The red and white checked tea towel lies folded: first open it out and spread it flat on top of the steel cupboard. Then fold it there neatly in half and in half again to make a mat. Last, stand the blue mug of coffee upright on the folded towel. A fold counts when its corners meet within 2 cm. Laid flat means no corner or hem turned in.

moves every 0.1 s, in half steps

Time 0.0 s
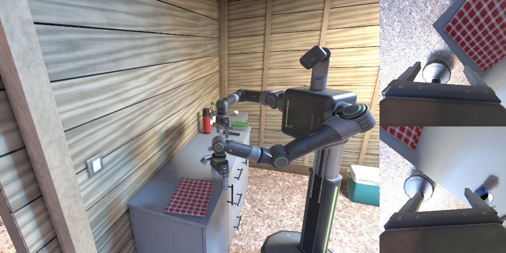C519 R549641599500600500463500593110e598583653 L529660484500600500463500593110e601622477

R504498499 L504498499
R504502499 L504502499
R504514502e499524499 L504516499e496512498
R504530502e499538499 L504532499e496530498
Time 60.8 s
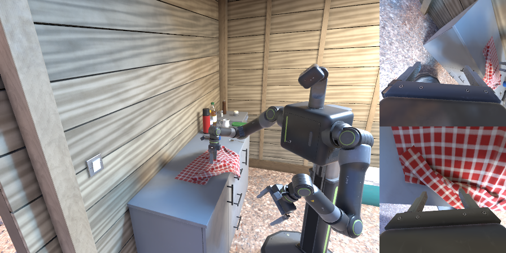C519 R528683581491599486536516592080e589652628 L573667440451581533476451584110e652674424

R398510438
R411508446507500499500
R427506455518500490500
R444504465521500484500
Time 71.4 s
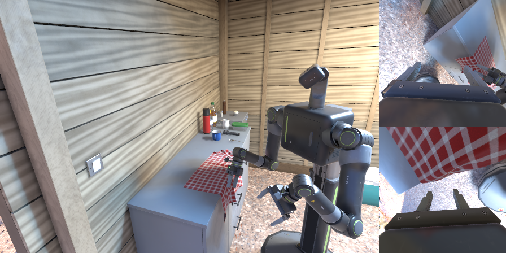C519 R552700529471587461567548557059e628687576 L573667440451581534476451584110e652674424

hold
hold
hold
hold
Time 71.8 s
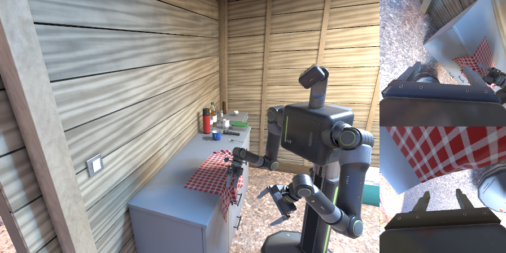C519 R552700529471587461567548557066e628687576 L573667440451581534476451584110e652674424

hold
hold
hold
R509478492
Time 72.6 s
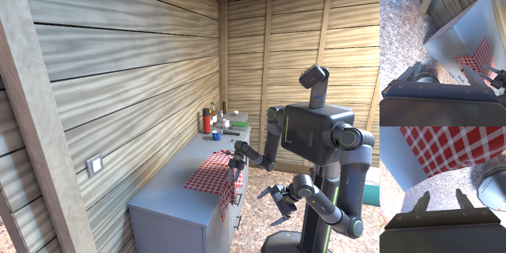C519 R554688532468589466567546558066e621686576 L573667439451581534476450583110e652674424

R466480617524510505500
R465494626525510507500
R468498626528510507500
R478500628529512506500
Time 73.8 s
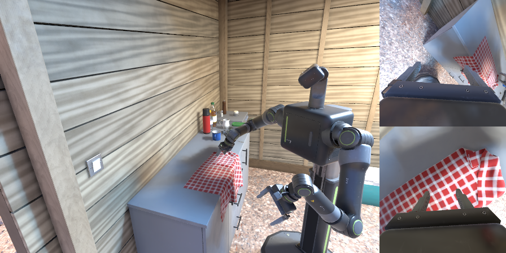C519 R548687617463586536581511558066e618639650 L573667440451581534476451584110e652674424

R518500624517508495500
R517500611513508496500
R517500593510506496500
R515498576507504496500
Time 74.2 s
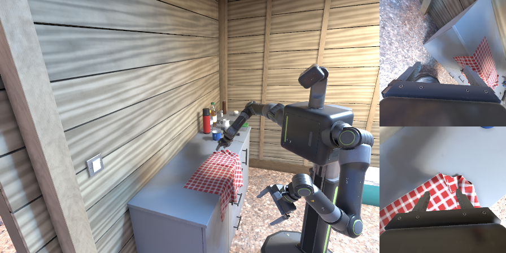C519 R551687642468582547584502554066e617609659 L573667440451581533476451584110e652674424

R512498562
R508498539501502499500
R505496514
R503496503
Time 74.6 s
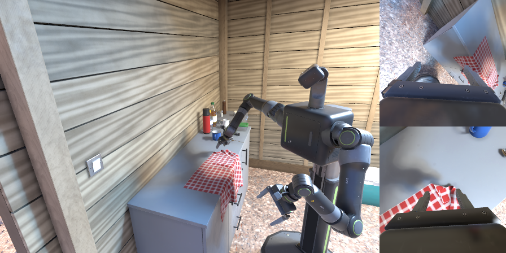C519 R552688651470582549585500553066e614596659 L573667440451581533476451584110e652674424

hold
hold
hold
hold
R506496497
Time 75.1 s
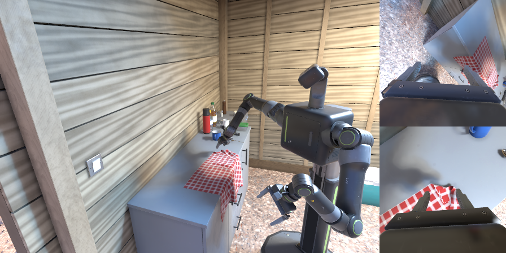C519 R552688651470582549585500553066e614596659 L573667440451581533476451584110e652674424

hold
hold
R506498497500496497474
R515502489500486479500
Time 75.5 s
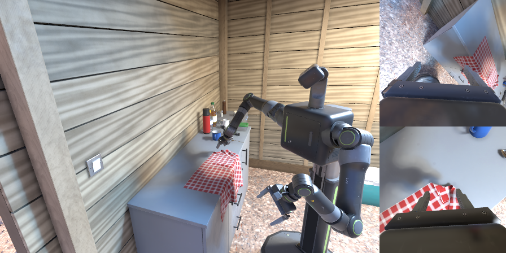C519 R553688650471583548584497555066e613595659 L573667440451581533476451584110e652674424

R524508481498474459500
R524510481495464453500
R524510481495460453500
R522508483495458456500
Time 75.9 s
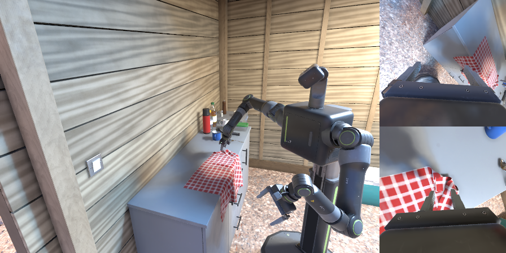C519 R558691646490591540560473575040e613598659 L573667440451581533476451584110e652674424

R522506486492456459500
R521506484489454458500
R521508484489454458500
R521508484488454463500
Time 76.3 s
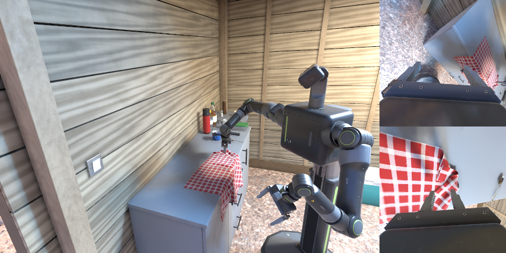C519 R562693643507594532520467592040e613606659 L573667440451581533476451584110e652674424

R522508486485454462500
R521508484482454462500
R521508484481454464500
R522510483478456463500
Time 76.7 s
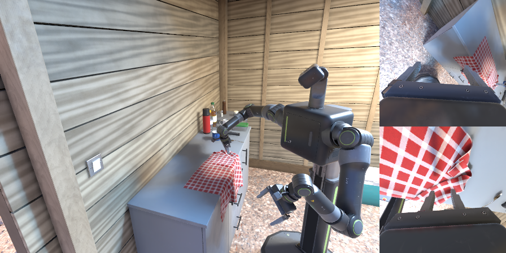C519 R566695639525594524479481596040e614616657 L573667440451581533476451584110e652674424

R522516483476462465500
R521524484480472472500
R518528487487484482500
R512526492495494491500
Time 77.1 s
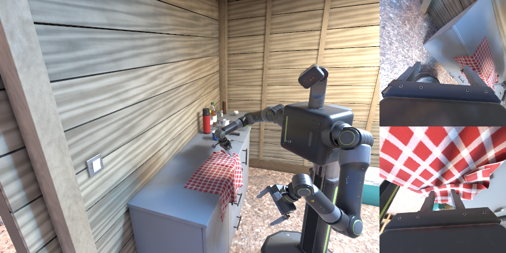C519 R569701636538591517460500592040e614630653 L573667440451581533476451584110e652674424

R507522496
R504512499500500500500
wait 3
R503500500500500500490
R503500500500500500490
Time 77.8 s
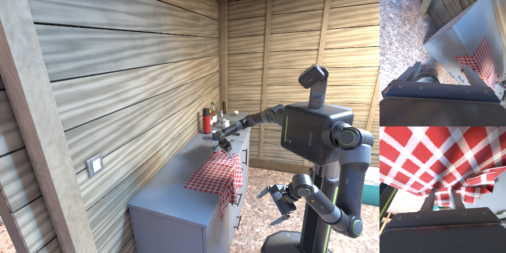C519 R570703636539591517460500591040e615634652 L573667440451581533476451584110e652674424

R501498499501500501490
hold
R503500500
R503500500500500500490
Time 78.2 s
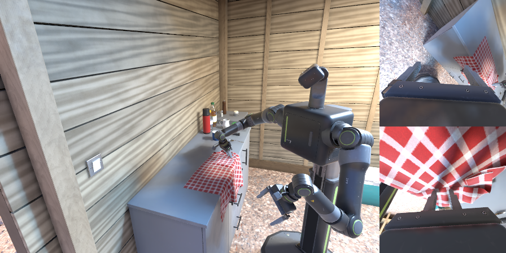C519 R570703636538591517459500591030e615634652 L573667440451581533476451584110e652674424

R504500499500500500490
R504500499500500500490
R503500500500500500490
R503500500500500500495
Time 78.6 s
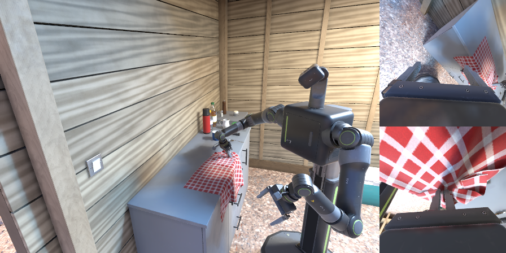C519 R570703636539591518459500591011e615634652 L573667440451581533476451584110e652674424

R501500499500500500495
hold
hold
hold
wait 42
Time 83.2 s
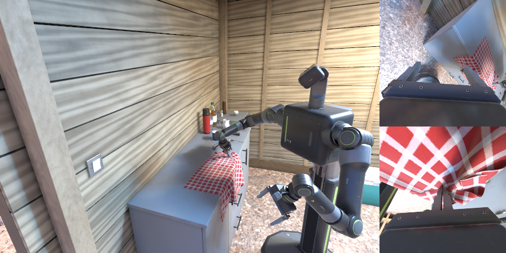C519 R570703636539590518459500591003e615635652 L573667440451581533476451584110e652674424

R506480503499500501500
R508464509497500500500
R513458520
R516462526
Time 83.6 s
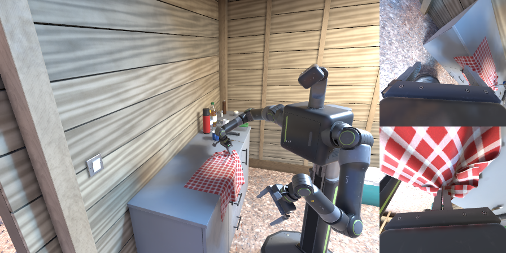C519 R571696639539591517459501591003e614624655 L573667440451581533476451584110e652674424

R512476516
hold
hold
hold
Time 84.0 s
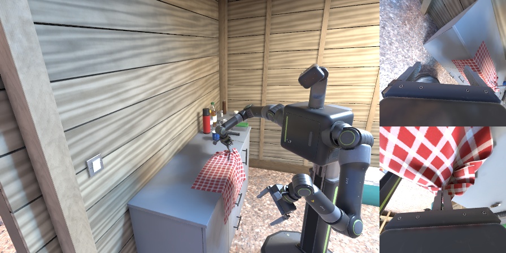C519 R572694640539591516459501591003e614617657 L573667440451581533476451584110e652674424

R503498500
hold
hold
hold
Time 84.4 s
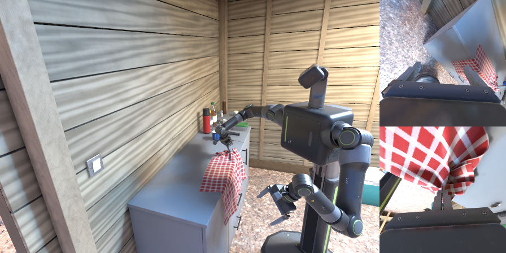C519 R572694641539591516459501591003e614617657 L573667440451581533476451584110e652674424

hold
hold
hold
hold
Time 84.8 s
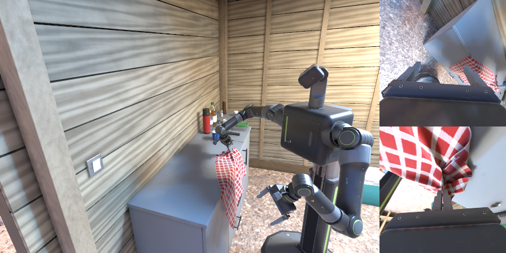C519 R572694641539591516459501591003e614617657 L573667440451581533476451584110e652674424

hold
hold
hold
hold
